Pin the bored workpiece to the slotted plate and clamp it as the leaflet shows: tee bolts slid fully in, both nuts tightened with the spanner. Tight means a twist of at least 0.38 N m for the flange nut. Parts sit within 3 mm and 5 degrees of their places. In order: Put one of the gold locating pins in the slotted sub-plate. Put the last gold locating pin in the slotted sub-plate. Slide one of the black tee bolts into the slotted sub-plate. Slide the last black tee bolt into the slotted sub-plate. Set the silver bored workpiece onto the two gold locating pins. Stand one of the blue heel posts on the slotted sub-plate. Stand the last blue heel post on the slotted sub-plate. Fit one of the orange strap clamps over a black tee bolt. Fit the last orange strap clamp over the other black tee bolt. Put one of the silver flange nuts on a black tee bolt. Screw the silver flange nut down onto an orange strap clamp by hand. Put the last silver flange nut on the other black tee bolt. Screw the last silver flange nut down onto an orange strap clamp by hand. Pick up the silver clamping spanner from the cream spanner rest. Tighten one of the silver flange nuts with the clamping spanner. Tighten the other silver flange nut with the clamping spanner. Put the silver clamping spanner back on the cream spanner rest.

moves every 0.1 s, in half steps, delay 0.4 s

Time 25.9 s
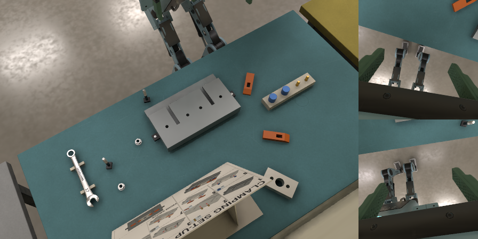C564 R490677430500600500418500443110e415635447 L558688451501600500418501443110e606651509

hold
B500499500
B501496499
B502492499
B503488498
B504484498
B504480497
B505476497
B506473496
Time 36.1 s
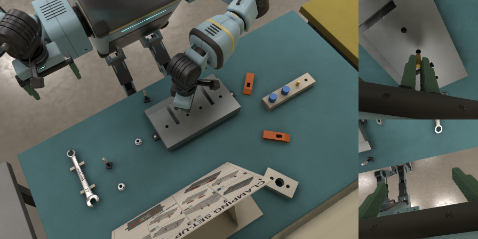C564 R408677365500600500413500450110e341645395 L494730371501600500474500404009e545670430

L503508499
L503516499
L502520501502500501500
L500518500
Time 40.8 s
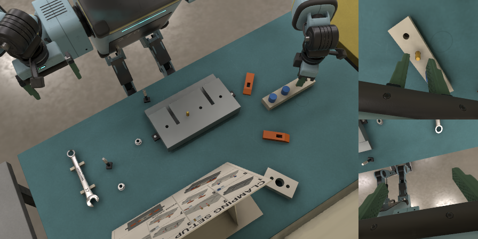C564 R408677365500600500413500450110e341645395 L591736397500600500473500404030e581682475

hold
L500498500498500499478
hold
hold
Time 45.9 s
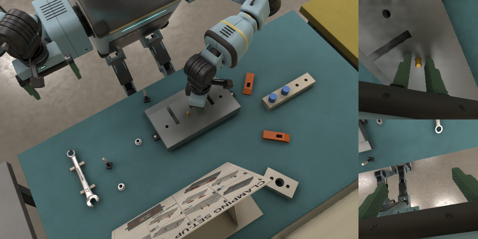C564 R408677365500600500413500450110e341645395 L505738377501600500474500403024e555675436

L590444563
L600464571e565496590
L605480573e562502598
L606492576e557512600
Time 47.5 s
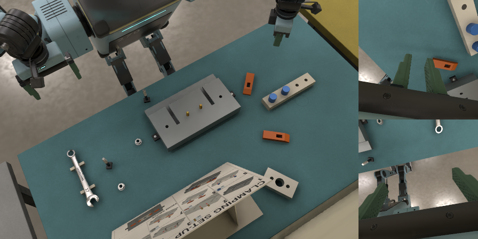C564 R408677365500600500413500450110e341645395 L574716426500600500474500403024e584679501

hold
hold
R496500499
R489500494499504497500
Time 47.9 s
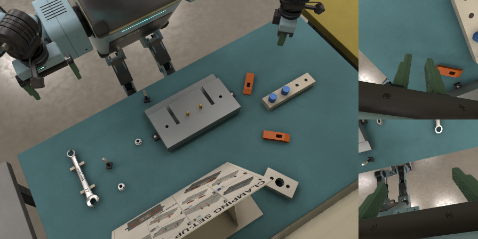C564 R408677365500600500413500450110e341645395 L576719428501600500474500403024e584681504

R483502489500506496500
R475504487500508496500e480516508
R468504484500512494500e476518513
R464506482499514491500e471526510
R459510478499514491500e467532509
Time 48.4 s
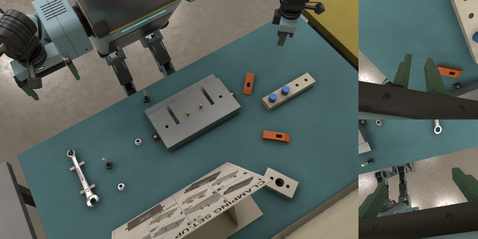C564 R407677364501600499412501452110e340646395 L576719428501600500474500403024e584681504

R454514474502514490500e467538507 L500500500
R452518474502514490500e466546506
R451526476502516488500e466552505
R454532474504516489500e467556503
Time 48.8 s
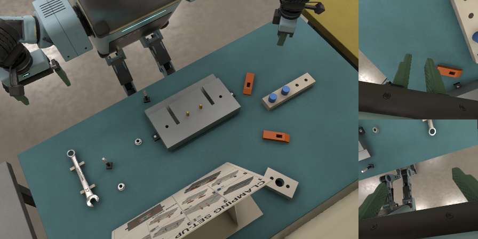C564 R400678360507600499409506460110e335650397 L576719428501600500474500403024e584681504

R458538474505514487500e471560498
R464544472505512487500e477562494
R471550470507510488500
R481554472508508490500
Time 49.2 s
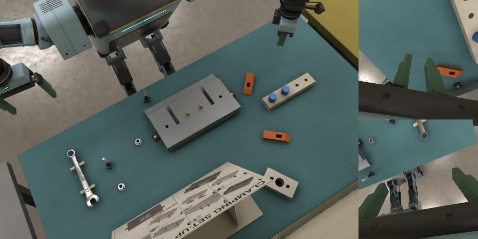C564 R389683355515599500406515471110e327660398 L576719428501600500474500403024e584681504

R493556472508504490500
R504558472507502492500e503566469
R517558472507498494500e510566461
R529556472508496496500e521562454
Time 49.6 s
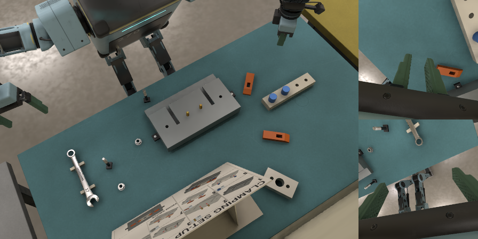C564 R382693348525597503405525480110e322675397 L576719428501600500474500403024e584681504

R540552472507494498500e529556451
R548548473504492500500e534546449 Le497494501
R556540476502488501500e541536447
R563532479500486504500e549526441
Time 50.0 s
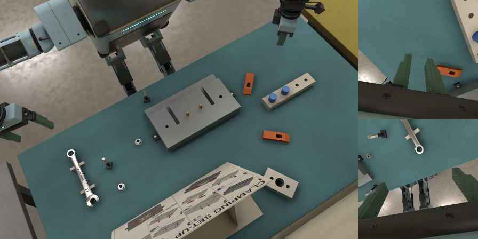C564 R384706342531595508407532482110e322689390 L576719428501600500474500403024e584681504

R567526480499486508500e549516448
R566522484497486509500e550508452
R563516485494486511500e551500455
R561508486491488512500e549490459
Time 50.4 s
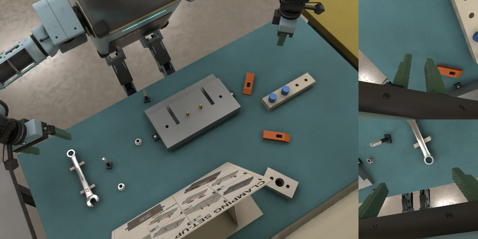C564 R395716337530594514408532476110e330700379 L576719428501600500474500403024e584681504

R557502489491488512500e547488464
R552500492491488512500e546482468
R546498491491490514500e542480473
R541494492489490513500e544478474
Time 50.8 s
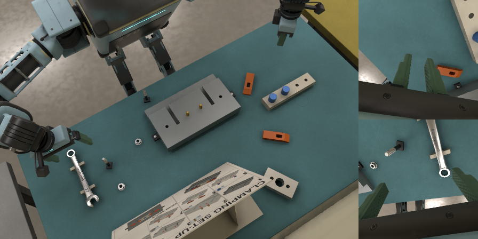C564 R409720333521597514409524466110e341702368 L576719428501600500474500403024e584680504

R536492494490492511500e535478481
R529492496490494511500e529480485
R523492496490494509500e526482488
R517496495493496508500e520484492
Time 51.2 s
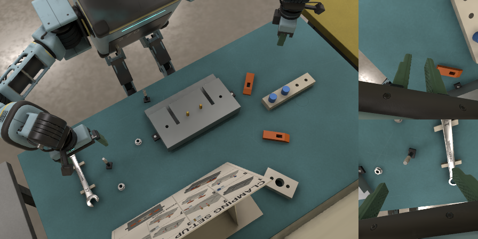C564 R420720331510599509411513457110e352698361 L576719428501600500474500403024e584680504

R512494496494498504500e515484495
R509498499497498503500
hold
hold
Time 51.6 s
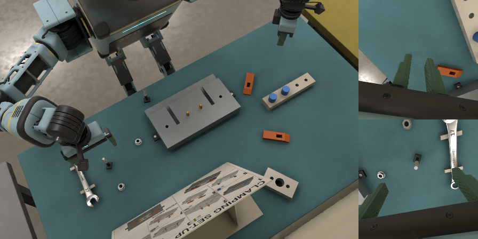C564 R426718330502600501412503452110e359694357 L576719428501600500474500403024e584681504

hold
R500520500500500500460e490498503
R498540499500500500460e485498507
R498546499500500500460e487506506
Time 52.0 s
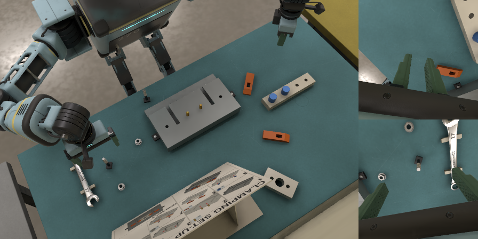C564 R428718330500600499413500451110e361692356 L576719428501600500474500403024e584680504

R498542499501500498460
R500530500501500498460
R500510500500500500467
hold
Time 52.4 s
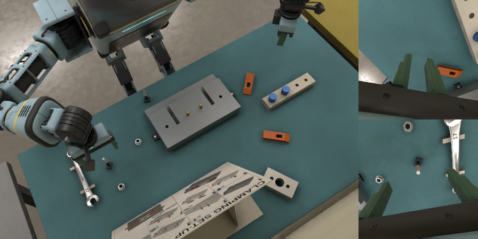C564 R427723330500600499413500451088e360692357 L576719428501600500474500403024e584681504

hold
hold
hold
R500514500
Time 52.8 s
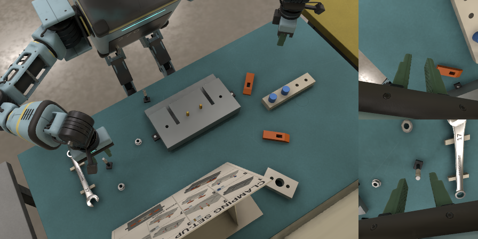C564 R427728330500600499413500451034e358693358 L576719428501600500474500403024e584680504

R500528500
R499534502
R499528502
R500518500
hold
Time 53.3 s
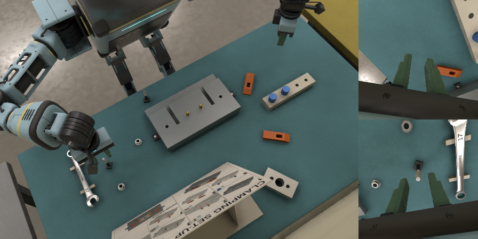C564 R427730330500600499413500451034e358694358 L576719428501600500474500403024e584680504

hold
R500500500500500500473
hold
hold
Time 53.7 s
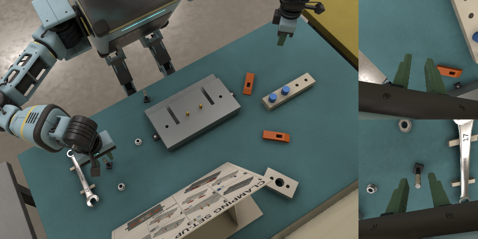C564 R427735330500600499413500451034e357696358 L576719428501600500474500403024e584680504

hold
hold
hold
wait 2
R500482500
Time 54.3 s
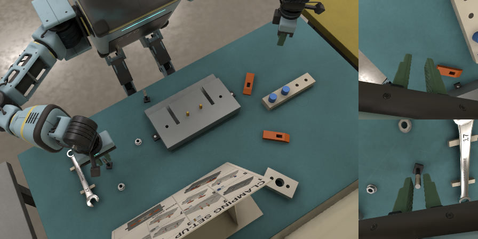C564 R427735330500600499413500451011e357696358 L576719428501600500474500403024e584680504

R505462504
R522442521500496500500
R542434541500490500500
R568450564500486500500e549458484 Le499500502
R587476581500484500500e558458483
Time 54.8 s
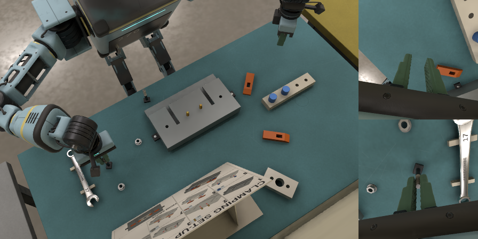C564 R427734330500600500413500451008e357696358 L576719428501600500474500403024e584680504

R595490589500482500500e578470480
R597496589502480501500e589482479
R595502589502482501500e594486483
R595502589500482500500e596488489
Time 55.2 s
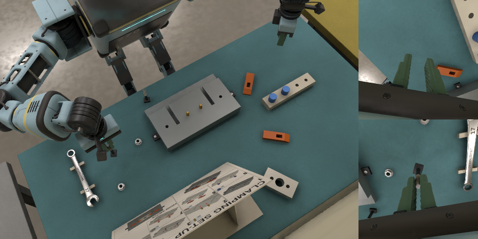C564 R436722338501600499416500446008e364690355 L576719428501600500474500403024e584680504

R595500589500482500500e604484496
R596498587501482498500
R598500587501480498500
R597502589500480500500
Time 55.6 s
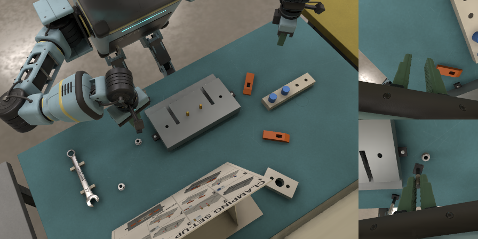C564 R457720358500600500424500435008e383685352 L576719428501600500474500403024e584680504

R597500589500482500500
R594502586501482498500e609486540
R585512581501482498500
R574522570501484498500
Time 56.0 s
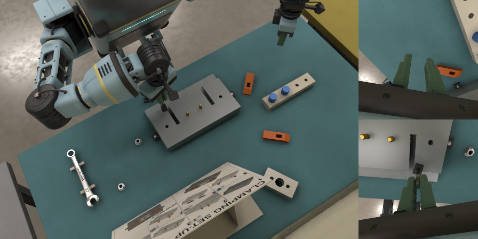C564 R478720377500600499434500425008e406682352 L576719428501600500474500403024e584680504

R548530543
R519534518500496500500
R503522503
hold
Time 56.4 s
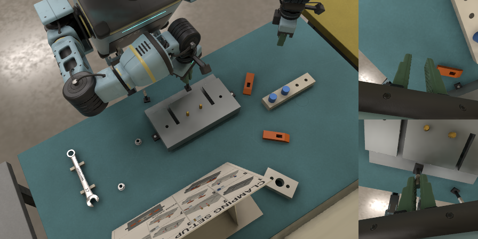C564 R498722396500600500445500416008e430680361 L576719428501600500474501403024e584681504

hold
hold
R501508496501502498500
R504514495501504498500
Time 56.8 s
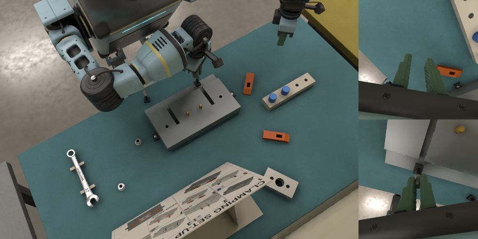C564 R504728402500600500449500414008e438683364 L576719428501600500474500403024e584681504

R504514495500504500500
R504510495
R505504491
R507504486
R510502478
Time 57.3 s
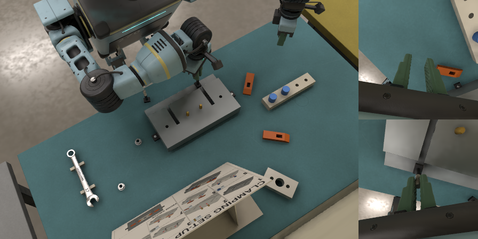C564 R504729401501600500448500415008e437684364 L576719428501600500474500403024e584681504

R514502473
R519502466
R520502463
R522502459e504498501
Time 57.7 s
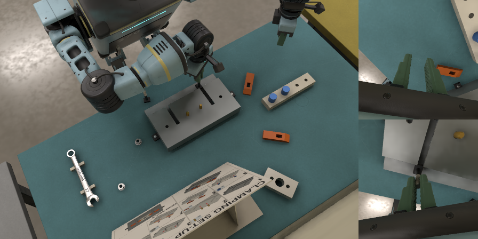C564 R506730400501600500447500415008e438684364 L576719428501600500474500403024e584681504

R524502458e505496504
R523502462
R519502466
R514502473
